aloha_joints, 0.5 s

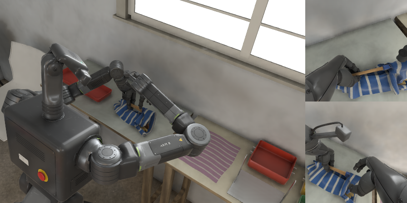R joints 94 32 -73 115 58 -91 87, 508 -51 907, -4 21 -98, 99 -10 -6, 45, tips 15 17 124, 24 77 126, 6 77 126, -10 41 66, -22 40 59. L joints 64 19 -41 93 51 -103 63, 531 58 815, -40 -35 -85, -89 -9 45, 0, tips 14 -40 124, 24 -49 125, 6 -53 125, -10 -43 56, -22 -42 51. Torso joints 180. Base. Camera -319 -608 1757, 65 41 -64, 58 -81 7
[1.111, 0.333, -0.713, 1.629, 0.898, -1.796, 1.097, 0.00, 0.014, -0.040, 0.124, 0.024, -0.049, 0.125, 0.006, -0.053, 0.125, -0.010, -0.043, 0.056, -0.022, -0.042, 0.051, 1.637, 0.567, -1.282, 1.999, 1.008, -1.584, 1.522, 0.47, 0.015, 0.017, 0.124, 0.024, 0.077, 0.126, 0.006, 0.077, 0.126, -0.010, 0.041, 0.066, -0.022, 0.040, 0.059, 0.180, 0.000, 0.000, 0.000]

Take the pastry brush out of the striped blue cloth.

[1.110, 0.333, -0.712, 1.631, 0.898, -1.796, 1.099, 0.00, 0.016, -0.047, 0.122, 0.022, -0.044, 0.123, 0.006, -0.050, 0.123, -0.010, -0.043, 0.056, -0.022, -0.042, 0.051, 1.609, 0.502, -1.290, 1.887, 0.981, -1.497, 1.449, 0.47, 0.015, 0.017, 0.124, 0.024, 0.076, 0.126, 0.006, 0.077, 0.126, -0.010, 0.040, 0.066, -0.022, 0.040, 0.059, 0.180, 0.000, 0.000, 0.000]
